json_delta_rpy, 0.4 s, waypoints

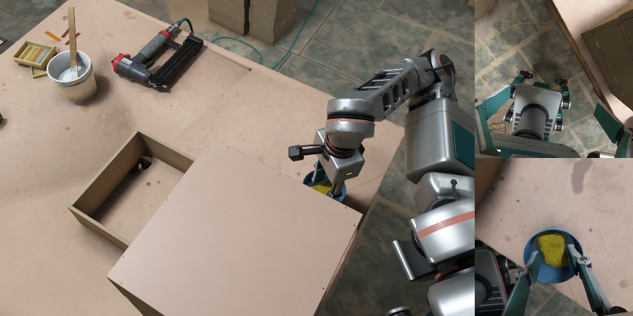R 315 -479 88, 0 0 -100, 9 -100 0, 50. L 427 -53 208, -6 0 -100, 1 -100 0, 144. Camera 613 -97 945, -12 -51 -85, -97 24 0

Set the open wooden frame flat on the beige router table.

{"right": {"position": {"x": 8.2, "y": -8.9, "z": 39.2}, "rotation": {"roll": 0.0, "pitch": -0.1, "yaw": -2.0}}, "left": {"position": {"x": -0.1, "y": 0.0, "z": 0.0}}}
